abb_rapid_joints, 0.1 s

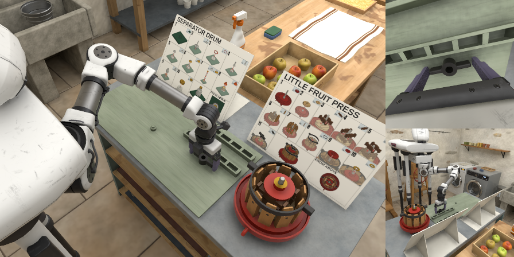R joints -46 100 105 120 88 72 -73, 650 -80 28, 0 0 -100, 2 -100 0, 102. Torso joints 686. Base. Camera 157 -489 931, 48 45 -75, 70 -71 2
MoveAbsJ [-46.3,100.3,105.0,119.7,88.1,72.0,-72.6], vmax, fine, tool0;
g_MoveTo 101.9;
Set_torso [686.0];
Set_base [0.0,0.0,0.0];

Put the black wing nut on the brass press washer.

MoveAbsJ [-46.4,100.3,105.1,119.8,88.2,72.0,-72.6], vmax, fine, tool0;
g_MoveTo 61.9;
Set_base [-0.1,-0.1,0.0];
